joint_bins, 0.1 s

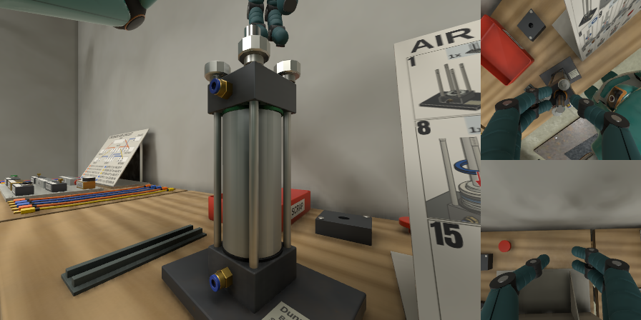R joints 122 76 -56 90 -88 105 -47, 575 -278 264, 34 0 -94, 1 -100 1, 33, tips 0 -26 145, 12 24 146, -12 24 146. L joints 143 69 -65 116 -48 105 -48, 338 121 269, 0 0 -100, -73 -69 0, 26, tips 0 22 145, 12 -21 146, -12 -21 146. Torso joints 381. Base. Head 34 0. Camera 169 51 128, 82 57 0, 57 -82 0

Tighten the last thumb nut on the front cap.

128 128 128 128 128 128 128 67 128 128 128 128 128 128 128 128 128 126 127 127 131 126 124 133 53 128 128 128 128 128 128 128 128 128 128 128 128 128 128 128
